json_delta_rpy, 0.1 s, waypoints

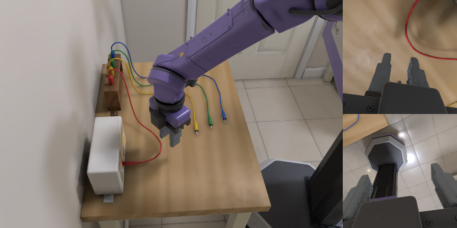R 360 -224 371, 0 0 -100, 0 -100 0, 94. L 545 267 73, 0 0 -100, 79 -61 0, 29. Base. Camera 458 742 693, 11 -66 -74, -99 -17 0

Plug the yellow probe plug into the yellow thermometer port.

{"right": {"position": {"x": 0.3, "y": 0.4, "z": -0.1}, "rotation": {"roll": 0.0, "pitch": -0.1, "yaw": 0.0}}, "left": {"position": {"x": -42.8, "y": -74.1, "z": -11.7}, "rotation": {"roll": -0.3, "pitch": 0.0, "yaw": 40.4}, "grip": 0.32}, "base": {"forward": -0.1, "left": 0.0, "turn_left": 0.0}}
